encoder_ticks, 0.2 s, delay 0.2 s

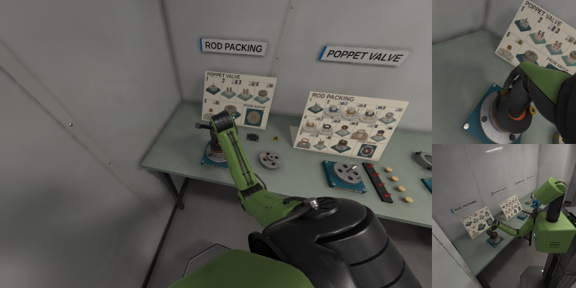R joints 24 11 109 -99 33, 569 -233 106, 5 15 -99, 86 -52 -4, 3, tips 15 34 107, 19 59 108, 6 45 62, -10 43 55. Torso joints 726. Base. Head -26 49. Camera 121 -34 629, 59 -29 -75, -44 -90 0
2326,2173,3287,920,2422,3,15,34,107,19,59,108,6,45,62,-10,43,55,726,0,0,2048,1754,2602

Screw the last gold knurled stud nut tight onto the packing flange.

2330,2174,3286,904,2449,0,20,52,95,22,41,97,6,45,63,-10,43,55,726,0,0,2048,1754,2602
